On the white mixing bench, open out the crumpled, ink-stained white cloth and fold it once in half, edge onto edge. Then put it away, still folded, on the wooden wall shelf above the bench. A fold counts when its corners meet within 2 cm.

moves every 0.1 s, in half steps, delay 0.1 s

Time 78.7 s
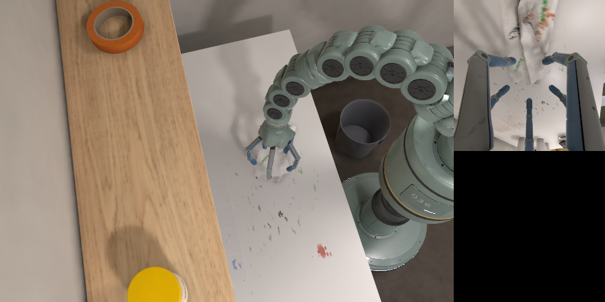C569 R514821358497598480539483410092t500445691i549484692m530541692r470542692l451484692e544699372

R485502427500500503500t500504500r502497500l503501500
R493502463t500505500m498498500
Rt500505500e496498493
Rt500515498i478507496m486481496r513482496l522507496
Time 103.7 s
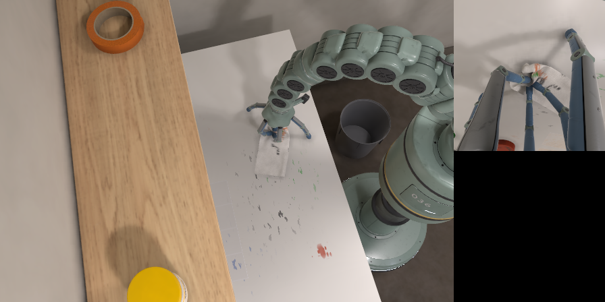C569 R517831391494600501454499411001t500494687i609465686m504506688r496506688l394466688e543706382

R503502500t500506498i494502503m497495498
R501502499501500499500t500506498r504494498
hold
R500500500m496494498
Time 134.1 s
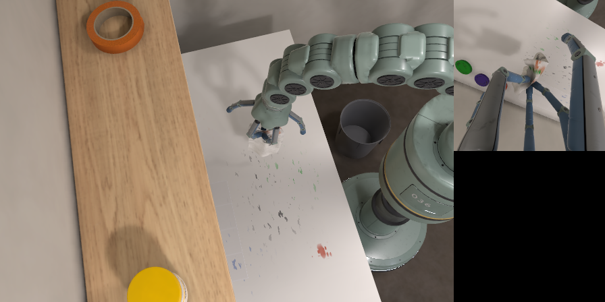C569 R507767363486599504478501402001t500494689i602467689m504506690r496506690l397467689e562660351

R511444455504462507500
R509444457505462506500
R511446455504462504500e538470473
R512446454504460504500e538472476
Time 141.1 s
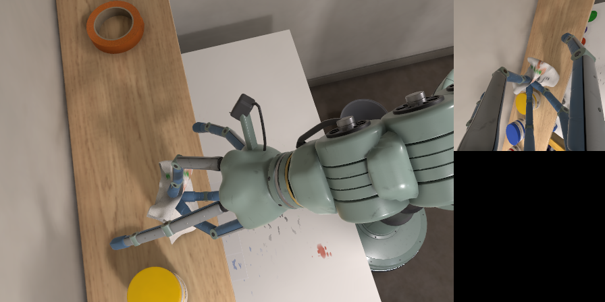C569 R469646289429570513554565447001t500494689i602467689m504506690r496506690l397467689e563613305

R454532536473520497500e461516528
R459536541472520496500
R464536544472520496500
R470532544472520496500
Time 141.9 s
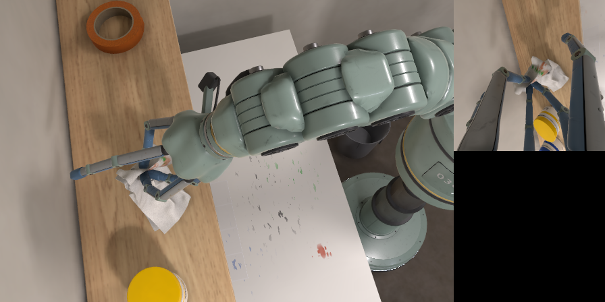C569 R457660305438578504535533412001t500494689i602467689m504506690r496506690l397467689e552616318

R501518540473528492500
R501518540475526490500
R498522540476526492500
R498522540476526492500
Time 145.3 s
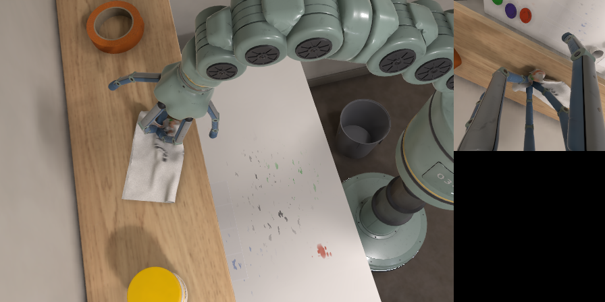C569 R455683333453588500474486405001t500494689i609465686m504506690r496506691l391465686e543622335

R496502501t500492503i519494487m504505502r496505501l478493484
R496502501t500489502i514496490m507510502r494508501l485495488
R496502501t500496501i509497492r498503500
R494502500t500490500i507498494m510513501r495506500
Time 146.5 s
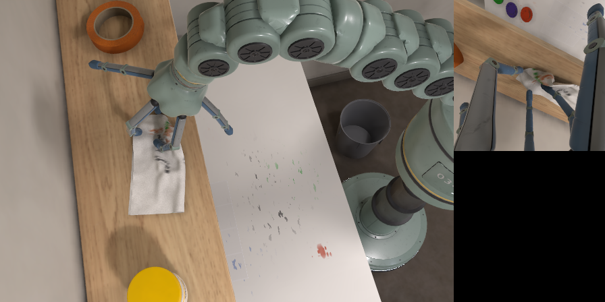C569 R453682333453588500474486405058t500465691i638455665m523531691r481526691l362455666e538628336

Rm508511501e480530502
R492506497500500500500t500494500m509513501r496506500
hold
Rm506508502
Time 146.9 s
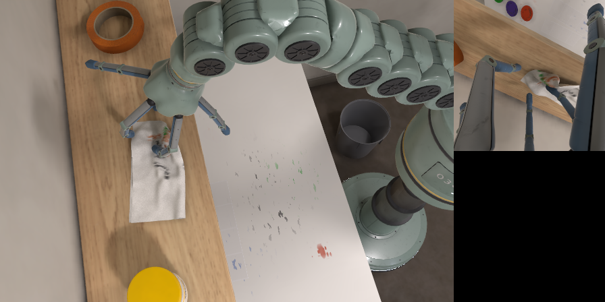C569 R452682333453588499473485405073t500459691i638455665m528539690r476533691l362455666e536633337

Rm504506502
Rm503504502
Rm503504502
Rm502503502
R499506499m502502502
R499504499m501502502e503494503
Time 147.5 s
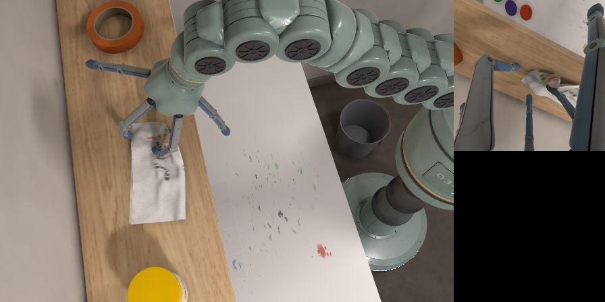C569 R452682333453588499474485405075t500458691i638455665m528538692r475534691l362455666e536632337

R499504499m501501502
Rm501501501
R499506499m500500501
Rm499499500
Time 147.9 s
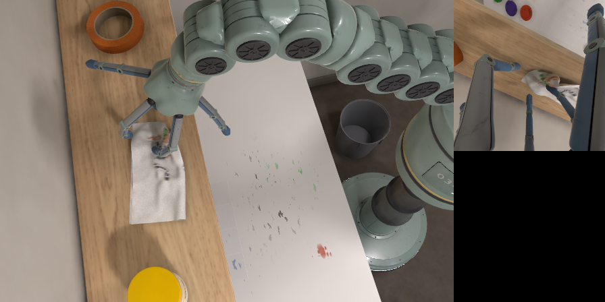C569 R452682333453588499473485405074t500458691i638455665m527537692r475534691l362455666e536631338

hold
Rm499498500
hold
Rm498498500
R497502500
R499488499501498504500m498498500e518470508
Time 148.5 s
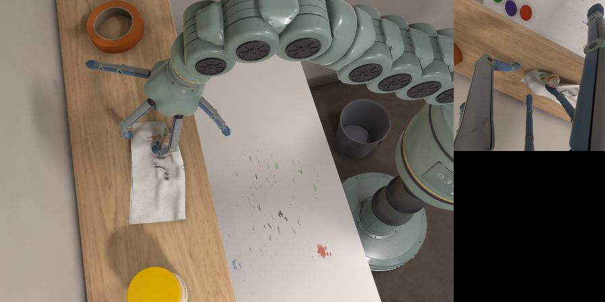C569 R452682333453588499473485405073t500458691i638455665m526536692r475534691l362455666e536631338

R501474499501500510500e539436513
R510460502501500513500
R517452501501500513500
R523448501501500513500
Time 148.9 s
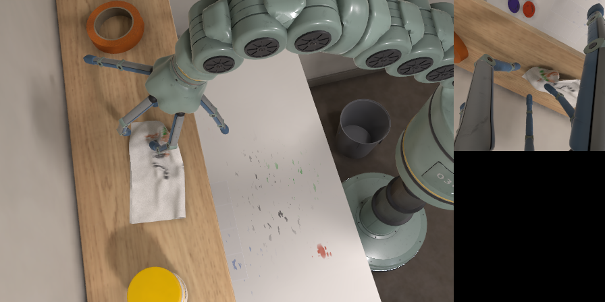C569 R452676333447585500475484405071t500458691i638455665m525534692r475534691l362455666e545619339

R536444507500500508500
R548442511500500506500
R549442509500500503500
R542448508500500503500
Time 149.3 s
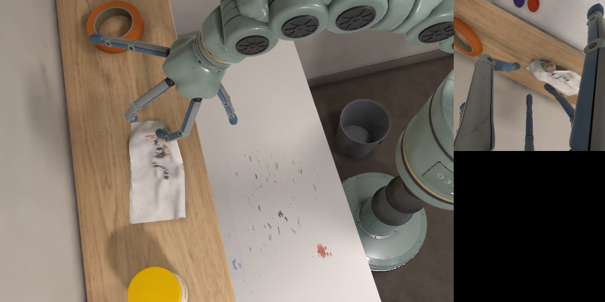C569 R460664334442581500476482405071t500458691i638455665m525534692r475534691l362455666e558607339

R528470507
hold
hold
hold
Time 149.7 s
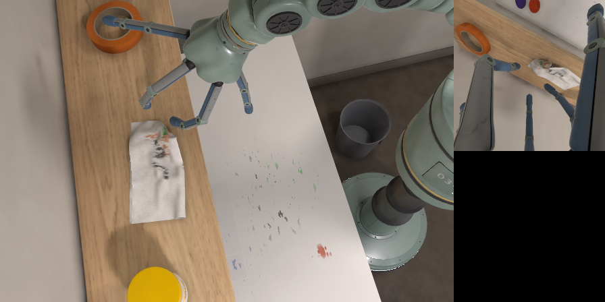C569 R465658335441581500476482405071t500458691i638455665m525534692r475534691l362455666e562603340

R489518483500494497500
R479538465500488494500
R471550453502486493500
R472548455500486494500
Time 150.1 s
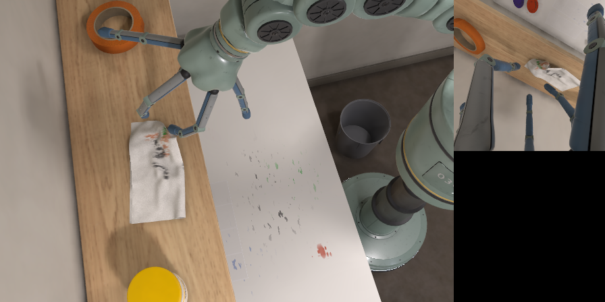C569 R461664330444583497481483403071t500458691i638455665m525534692r475534691l362455666e556609338

R476546456500486494500
R478544461500486494500
R483530472
R493510490500496500500
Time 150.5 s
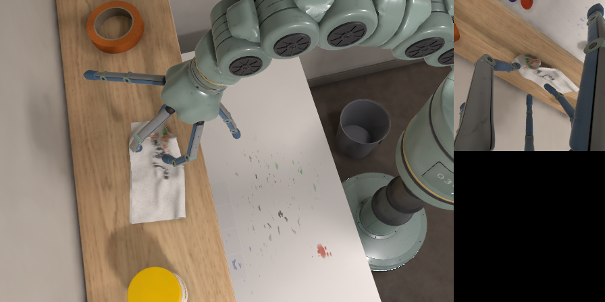C569 R456673321448585492489484402071t500458691i638455665m525534692r475534691l362455666e548617335

hold
hold
hold
hold
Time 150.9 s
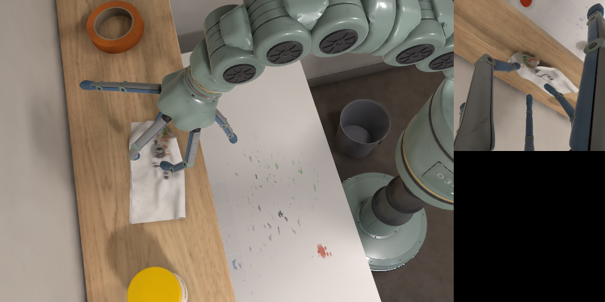C569 R456674321448585492490484402071t500458691i638455665m525534692r475534691l362455666e547617336

hold
R501500501
hold
hold
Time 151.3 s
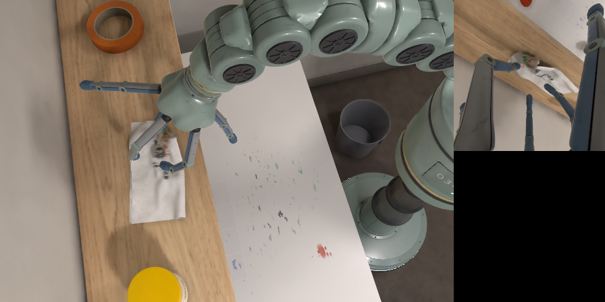C569 R456674321448585492490484402071t500458691i638455665m525534692r475534691l362455666e548616336

hold
hold
hold
R499514499497496500500m500501500
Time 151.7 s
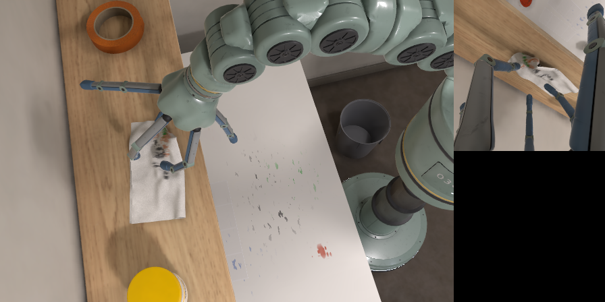C569 R457674321448585492490484402071t500458691i638455665m525534692r475534691l362455666e548616336

R497528500497494500500
R496532501497494500500
R497526500497494500500
R500522500
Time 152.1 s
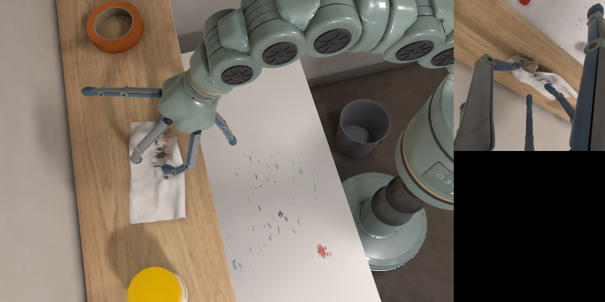C569 R456679321449585488494483402072t500458691i638455665m525534692r475534691l362455666e548617337

R500522500
R501512499
hold
R499504499499500499500t500499501
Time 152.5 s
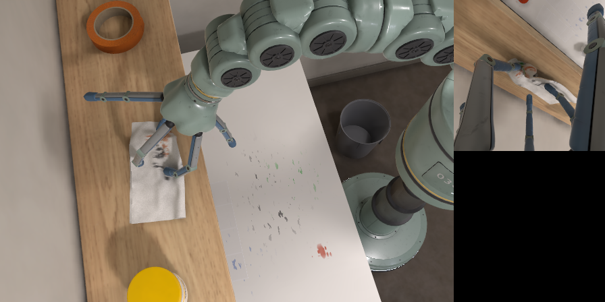C569 R456682321449585487495482402071t500458691i638455665m525534692r475534691l362455666e548617338

Rt500498501
hold
Rt500495501m502502500r498503500
R497504503t500494501
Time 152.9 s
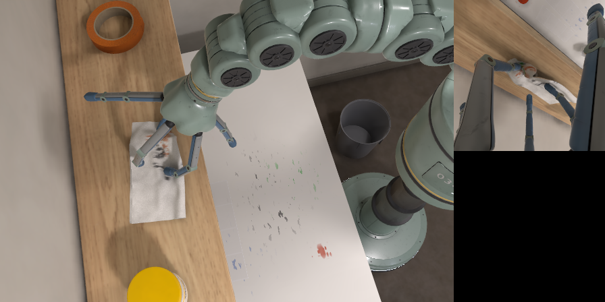C569 R456682321449585487495482402071t500458691i638455665m525534692r475534691l362455666e548617338

R497504506t500491501m503504500r497504500
R495504507t500489501r498503500
R495504507t500488501m502503500r498503500
R495504507t500487501m503504500r497503500
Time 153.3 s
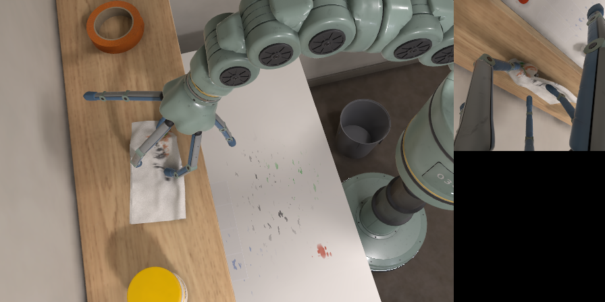C569 R456682321449585487495482402080t500455691i638455665m528538692r472538691l362455666e547618338

R495504510500500500500t500487500r498503500
R495504510t500486500m503504500r497504500
R497504508t500487500m502503500
R497504508t500487500m503504500r497504500
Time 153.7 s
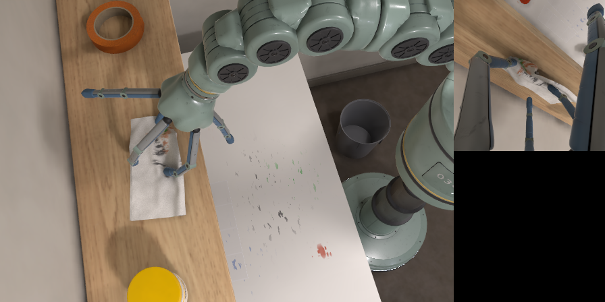C569 R455681323449585488495483402094t500445691i638455665m531542692r469542691l362455666e547618339

R497504508t500488500m503505500r497505500
R497504508t500489500m503504500
R497504508t500490500m504505500r496505500
R497506508
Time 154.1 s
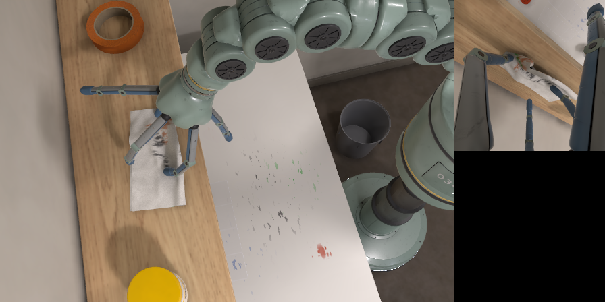C569 R454681324448585488495483402108t500434691i638455665m534547692r466547691l362455666e546619340

R497506508t500492500m503505500r497505500
R497506508t500494500
Rt500496500
hold
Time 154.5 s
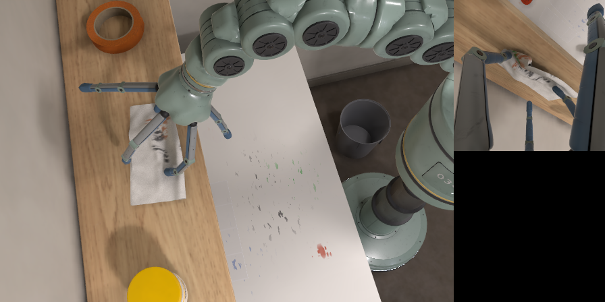C569 R454681325449585488495483402119t500431691i638455665m538552692r462552691l362455666e546619340

R497506503t500498501
Rt500499501
hold
Rt500500501
R499506501500502500500t500501500
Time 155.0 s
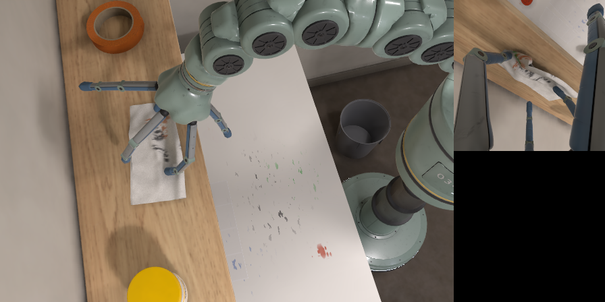C569 R454681325449585488495483402119t500432692i638455665m538552692r462552691l362455666e546619340

R506508503500508500500
R514510503500514500500t500501500
R522510504499518499500
R524508505499520499500
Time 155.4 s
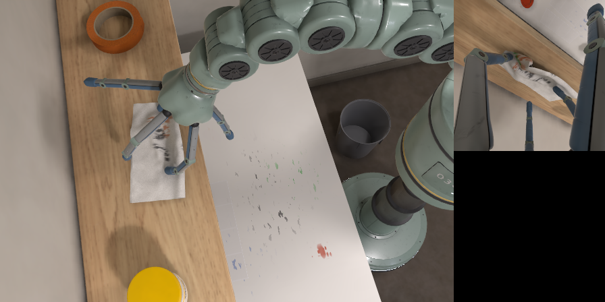C569 R455681326447585492488484402116t500435692i638455665m538552691r462552691l362455666e548617339

R522508504499522499500t500499500
R524508502499522499500
R524508502500522497500t500498499
R522508504500520497500m501501500
